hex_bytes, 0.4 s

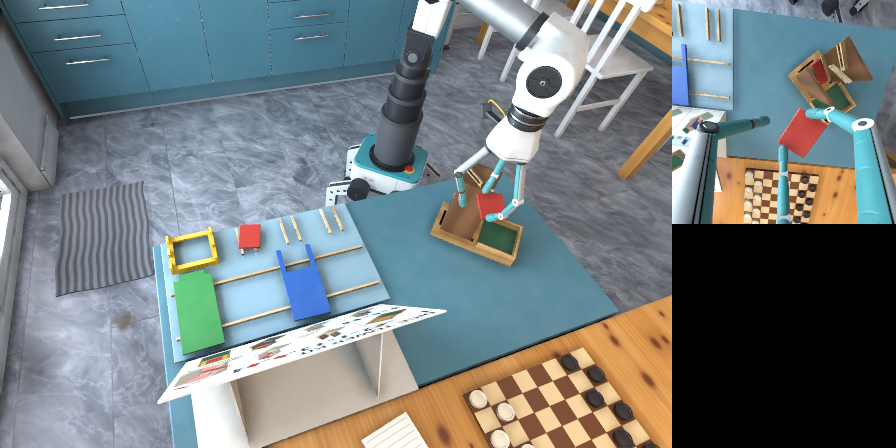R 333 593 539, 0 100 0, 100 0 -7, 61, tips 0 -31 199, 42 20 200, -29 16 200. Base. Camera 1572, 6 78 62, 100 -7 0

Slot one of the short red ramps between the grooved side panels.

92E78079E9A2859894BCD800800800800800800800800800800800800
